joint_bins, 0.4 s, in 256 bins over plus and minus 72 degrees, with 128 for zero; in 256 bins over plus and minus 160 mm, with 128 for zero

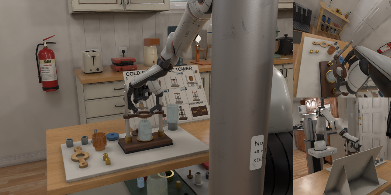R joints 12 27 88 25 64 -103, 701 0 151, 0 1 -100, 62 78 1, 31, tips 22 30 163, 23 103 165, 9 64 90, -15 61 79, -31 60 72. Torso joints 479. Camera -254 313 466, 92 -31 -25, -33 -94 -4

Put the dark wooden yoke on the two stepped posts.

128 128 128 129 127 128 31 128 126 130 127 131 131 128 128 128 128 128 128 128 128 128 128
